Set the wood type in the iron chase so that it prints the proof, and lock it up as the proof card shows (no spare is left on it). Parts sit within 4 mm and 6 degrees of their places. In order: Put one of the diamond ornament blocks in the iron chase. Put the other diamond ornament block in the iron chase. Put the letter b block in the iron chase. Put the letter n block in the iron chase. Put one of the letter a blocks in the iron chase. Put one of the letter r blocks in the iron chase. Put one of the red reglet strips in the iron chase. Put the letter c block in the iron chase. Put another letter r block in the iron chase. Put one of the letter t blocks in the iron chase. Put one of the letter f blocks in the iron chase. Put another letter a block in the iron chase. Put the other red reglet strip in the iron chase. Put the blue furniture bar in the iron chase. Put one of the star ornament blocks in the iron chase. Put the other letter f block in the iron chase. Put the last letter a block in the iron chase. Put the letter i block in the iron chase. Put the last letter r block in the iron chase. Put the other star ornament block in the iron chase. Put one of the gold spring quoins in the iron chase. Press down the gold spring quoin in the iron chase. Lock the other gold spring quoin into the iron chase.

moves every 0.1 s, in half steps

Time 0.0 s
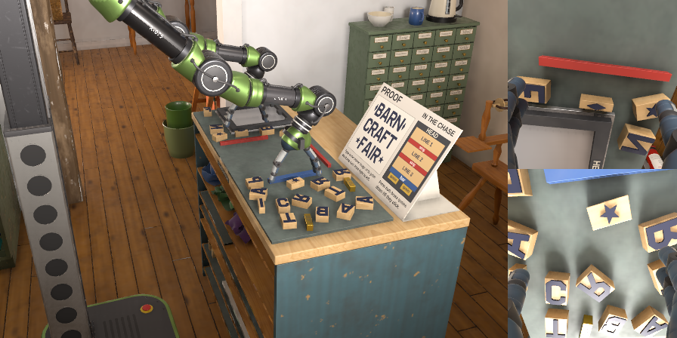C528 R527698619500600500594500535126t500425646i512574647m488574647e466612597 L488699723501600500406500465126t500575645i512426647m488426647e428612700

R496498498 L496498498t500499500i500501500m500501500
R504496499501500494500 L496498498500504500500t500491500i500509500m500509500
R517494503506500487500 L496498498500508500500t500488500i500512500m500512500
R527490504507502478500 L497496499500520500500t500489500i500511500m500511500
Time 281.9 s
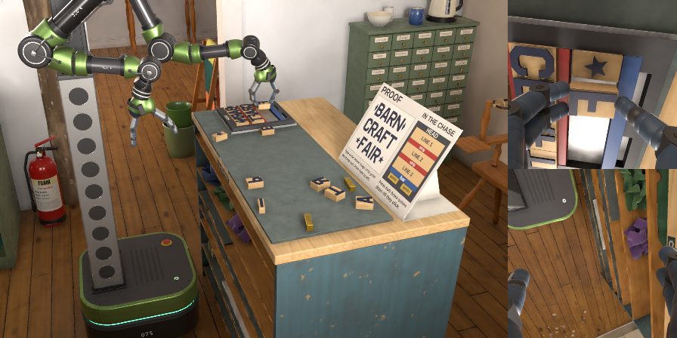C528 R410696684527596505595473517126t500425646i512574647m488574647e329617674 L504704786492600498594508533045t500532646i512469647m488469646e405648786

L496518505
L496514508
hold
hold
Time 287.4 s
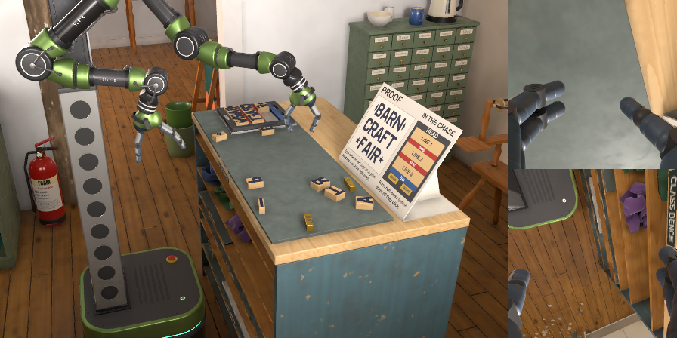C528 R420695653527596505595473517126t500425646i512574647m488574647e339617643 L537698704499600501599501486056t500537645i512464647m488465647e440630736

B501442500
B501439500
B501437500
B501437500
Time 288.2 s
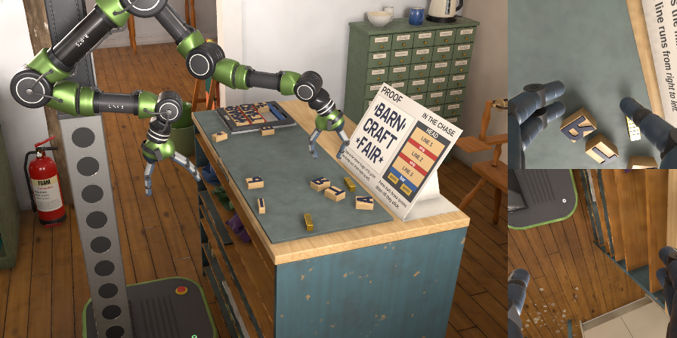C528 R438696597526596505595473517126t500425646i512574647m488574647e356617591 L555698648499600501599501486056t500537645i512464647m488465647e457630683

B501440500
B501444500
B501447500
B501451500
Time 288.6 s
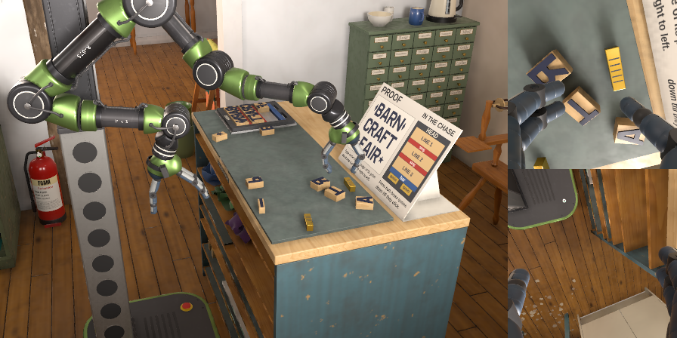C528 R446696574526596505595473517126t500425646i512574647m488574647e363617566 L563698624499600501599501486056t500537645i512464647m488465647e465630659

B501456500
B501461500
B500466500
B500472500
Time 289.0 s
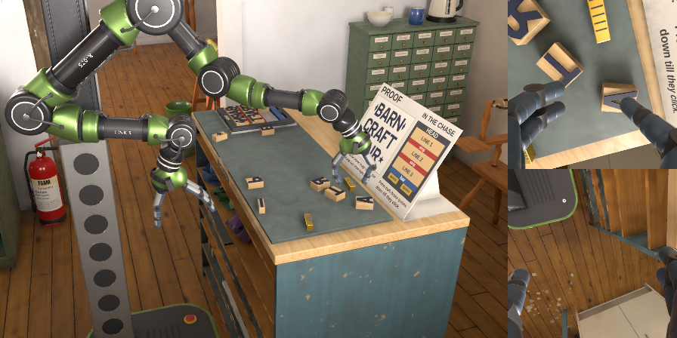C528 R451696558526596505595473517126t500425646i512574647m488574647e369617549 L568698609499600501599501486056t500537645i512464647m488465647e470630643

B500478500
B501484500
B500491500
hold
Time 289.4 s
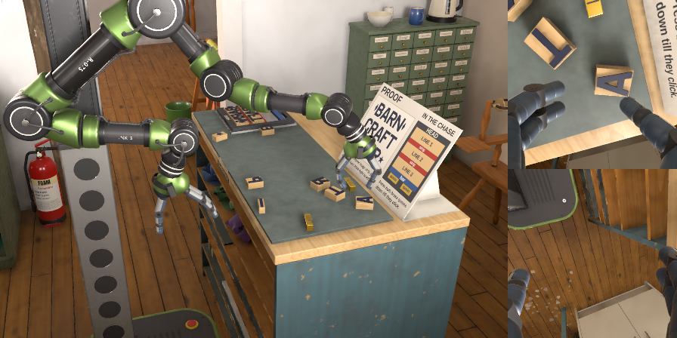C528 R453696552526596505595473517126t500425646i512574647m488574647e371617542 L570698603499600501599501486056t500537645i512464647m488465647e472630636

hold
hold
hold
hold
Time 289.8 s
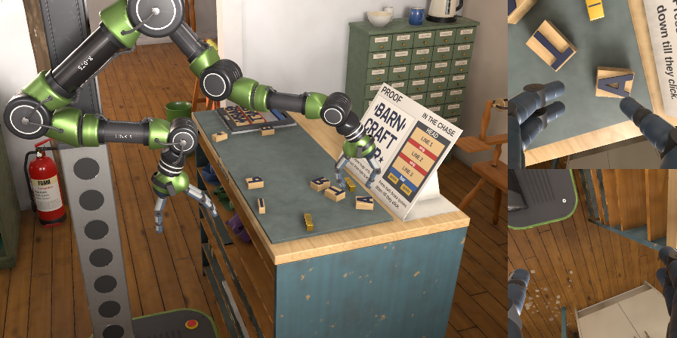C528 R452695553527596505595473517126t500425646i512574647m488574647e371617543 L570698604499600501599501486056t500537645i512464647m488465647e472630636

hold
hold
hold
hold
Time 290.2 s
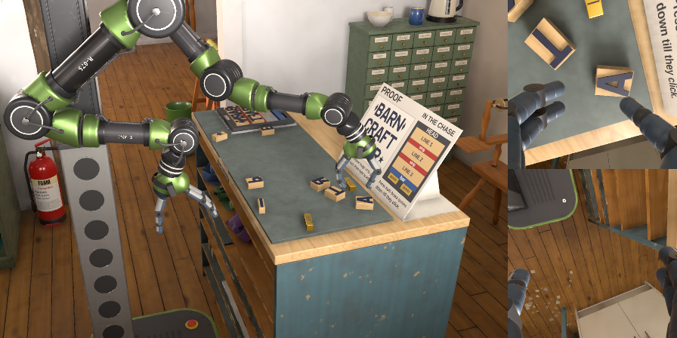C528 R453696553526596505595473517126t500425646i512574647m488574647e371617543 L570698603499600501599501486056t500537645i512464647m488465647e472630635

L497504502
L498510501
L498510501
hold
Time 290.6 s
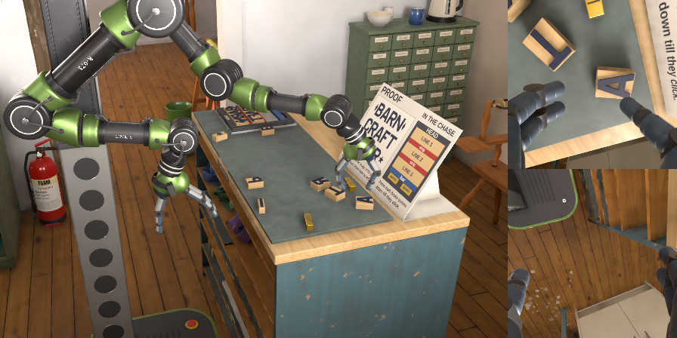C528 R452696553527596505595473517126t500425646i512574647m488574647e371617543 L570699603499600501599501486056t500537645i512464647m488465647e473630635

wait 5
L497498502
hold
hold
hold
L495492503500494500500t500502500i500498500m500497500
L494486506500484500500
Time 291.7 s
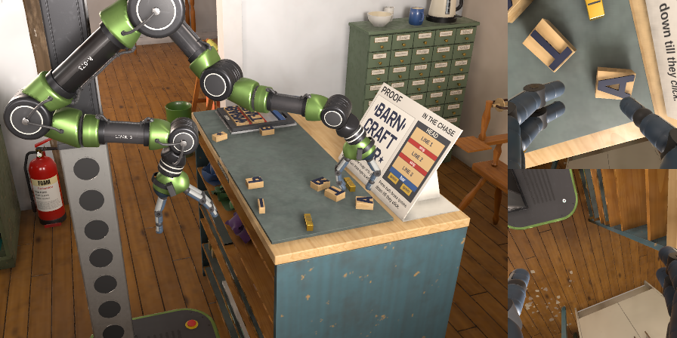C528 R452696553526596505595473517126t500425646i512574647m488574647e371617543 L570699604499600501599501487056t500537645i512464647m488464647e472630635

L492482510500470500500
L491482515499454498500
L489480524499434496500
L487480530498416494500
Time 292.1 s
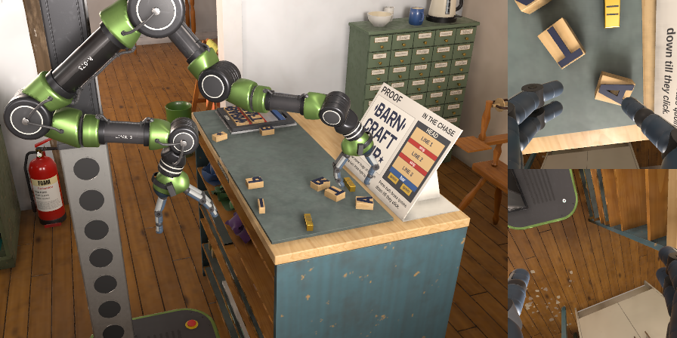C528 R452696553526596505595473517126t500425646i512574647m488574647e371617543 L568696606500600500599500511059t500539645i512463647m488462647e471631635

L487478535497406492500
L488478537496402491500
L488476537493402490500
L487476535492402488500
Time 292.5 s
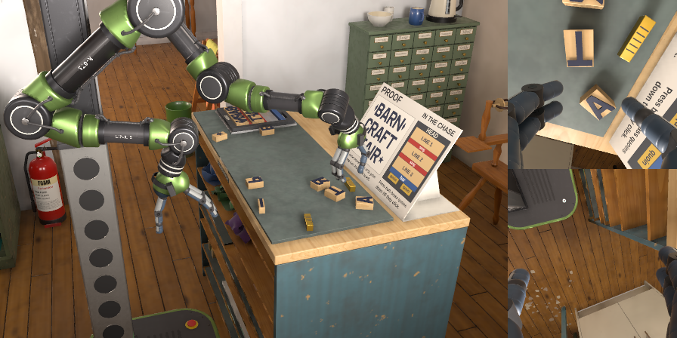C528 R452696553527596505595473517126t500425646i512574647m488574647e371617543 L567693612505600498578497562059t500539645i512463647m488462647e470632634

L485478536488402486500
L485478539486402485500
L485482539482402483500
L484484537479402483500
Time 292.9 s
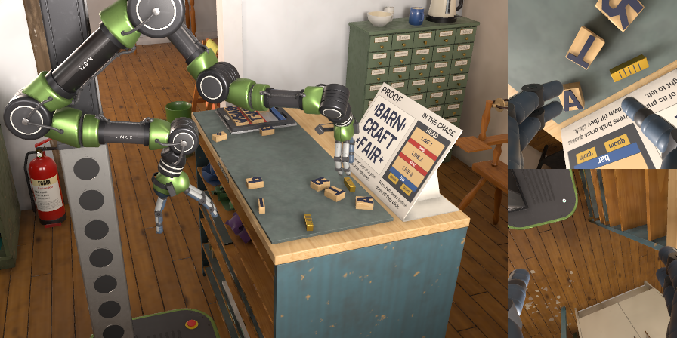C528 R452696553526596505595473517126t500425646i512574647m488574647e371617543 L565689618516599495531500595059t500539645i512463647m488462647e470632635

L484486537476404482500
L482486538473404482500
L484488537469406482500
L484488537466406481500
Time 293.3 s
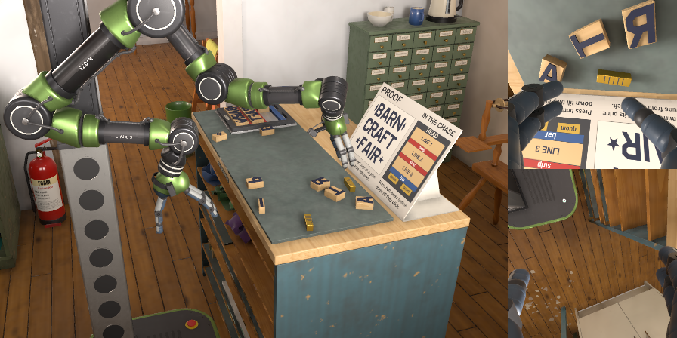C528 R452696553526596505595473517126t500425646i512574647m488574647e371617543 L563687624530595493476515596060t500539645i512463647m488462647e468634639

L485490539462408479500
L485488539459410477500
L488490539454412478500
L489490538451414480500
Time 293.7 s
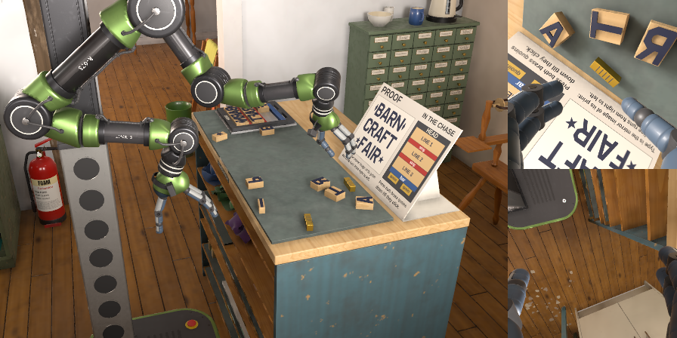C528 R452696553526596505595473517126t500425646i512574647m488574647e371617543 L561685630547588492435540564060t500539645i512462647m488462647e463639645

L488492537451414487500
L490494535450416492500
L491496537450416500500
L491498537448418505500
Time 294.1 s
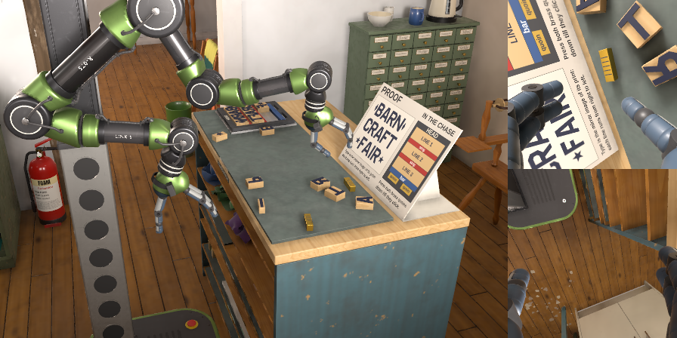C528 R452696553527596505595473517126t500425646i512574647m488574647e371617543 L560684636556583493418556511060t500539645i512462647m488462647e459642651

L491500537449416514500
L493504536452416522500
L494506535458414530500
L496508534461414535500
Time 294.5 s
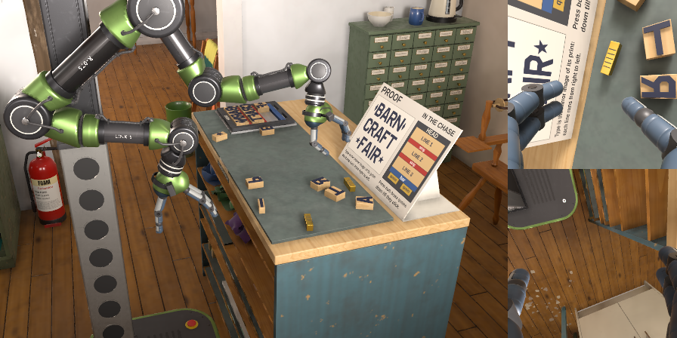C528 R452696553527596505595473517126t500425646i512574647m488574647e371617543 L559685642550587496421543455060t500539645i512462647m488462647e460642656

L497508535464412536500
L498508537466410536500
L495510537470408534500
L495508537474406529500
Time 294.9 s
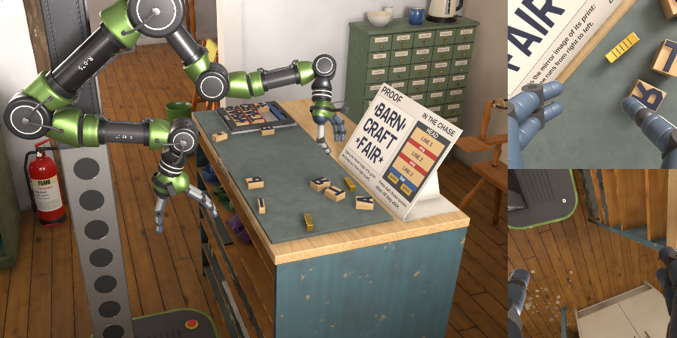C528 R452696553527596505595473517126t500425646i512574647m488574647e371617543 L558687649531595499451515414060t500539645i512462647m488462647e464640660

L495508537477404527500
L494508538480404525500
L494512535484402523500
L494514535486402519500
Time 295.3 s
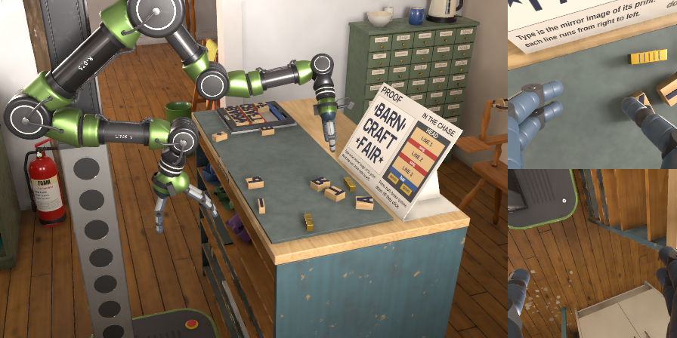C528 R452696553527596505595473517126t500425646i512574647m488574647e371617543 L557689655515599501504500400060t500539645i512462647m488462647e462640663

L495516537489402517500
L494516538491402515500
L495516537493402512500
L495516537495402511500
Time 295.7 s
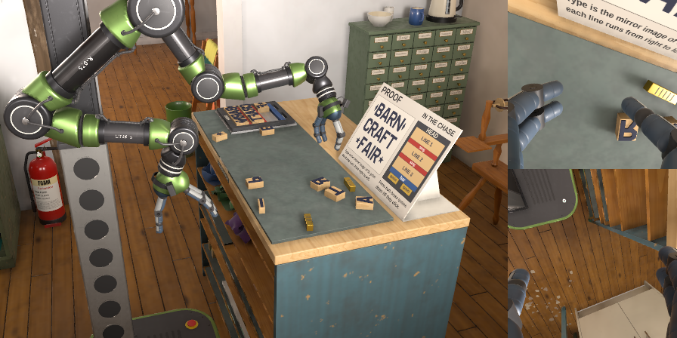C528 R452696553527596505595473517126t500425646i512574647m488574647e371617543 L557692661505600501559498419060t500539645i512462647m488462647e458643664

L494516535497402507500
L497516535499404506500
L496516531499416503500
L498514526500430500500
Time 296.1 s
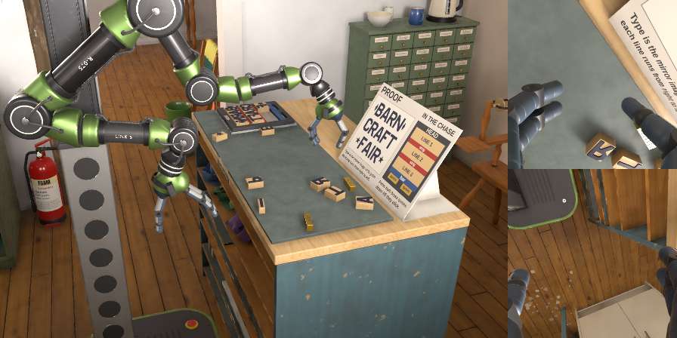C528 R452696553527596505595473517126t500425646i512574647m488574647e371617543 L556695668500600500593500463060t500539645i512462647m488462647e454645663

L498514518500450500500
L498514511500466500500
L498510504
L498504501502492499500
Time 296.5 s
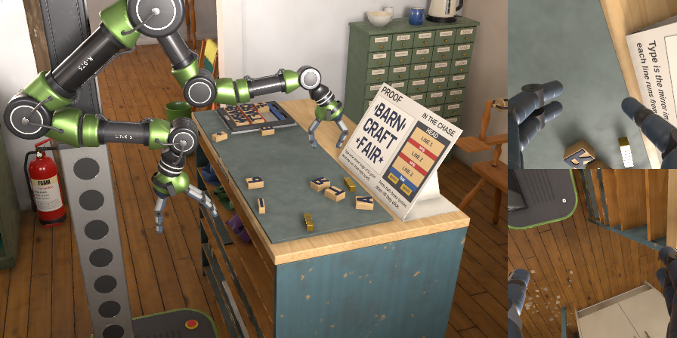C528 R452696553527596505595473517126t500425646i512574647m488574647e371617543 L556697670500600500599500486060t500539645i512462647m488462647e453646662

hold
hold
hold
hold
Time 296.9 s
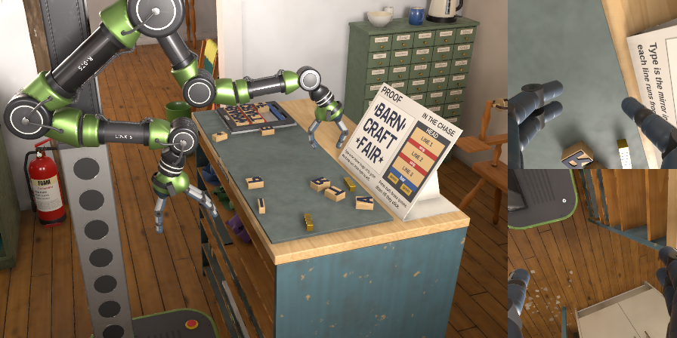C528 R452696553527596505595473517126t500425646i512574647m488574647e371617543 L556698670500600500599500487060t500539645i512462647m488462647e453646662

B500494500
B500484500
B500472500
B501462500
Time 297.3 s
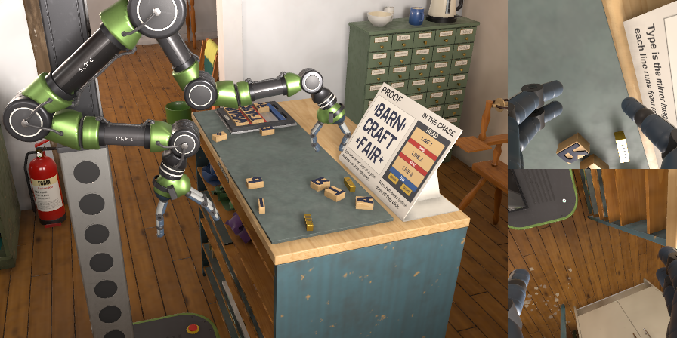C528 R455695546527596504595473517126t500425646i512574647m488574647e373617537 L558698663500600500599500487060t500539645i512462647m488462647e455646656

B501453500
B501446500
B501442500
B501440500
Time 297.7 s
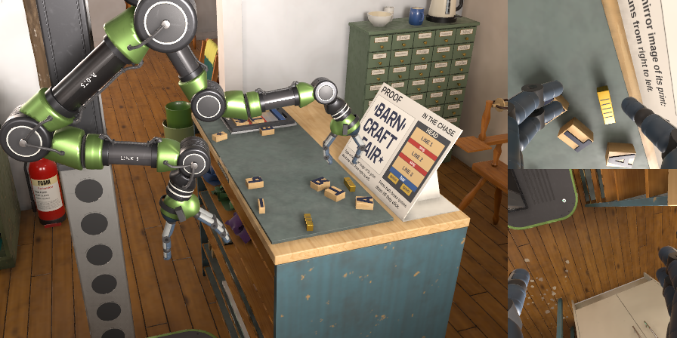C528 R462696525527596505595473517126t500425646i512574647m488574647e380618515 L565698642500600501599500487060t500539645i512462647m488462647e462646634

B501439500
B501441501
B500446501
B500452500
